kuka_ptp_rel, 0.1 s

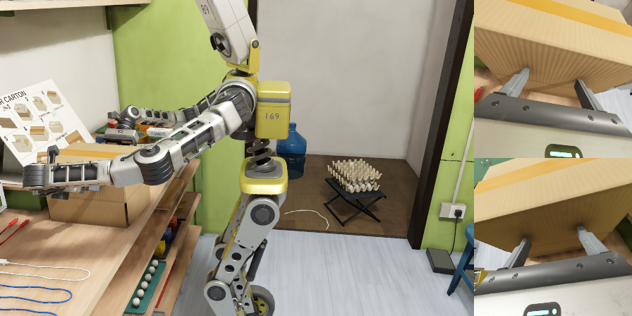R joints 48 15 -51 86 81 -60 -40, 478 96 141, 6 84 -54, 100 -7 0, 91. L joints 62 54 -62 53 131 -93 -99, 496 313 142, -6 -84 -54, -100 7 0, 90. Torso joints 434. Base. Camera -49 1323 675, 7 -92 -38, -100 -8 1

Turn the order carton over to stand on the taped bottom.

R: PTP_REL {A1 0.04, A2 0.02, A3 0.04, A4 -0.11, A5 0.10, A6 -0.04, A7 -0.12}
R: GRIP(89.9)
L: PTP_REL {A1 -0.11, A2 0.04, A3 0.10, A4 -0.17, A5 0.19, A6 -0.14, A7 -0.09}
L: GRIP(90.0)
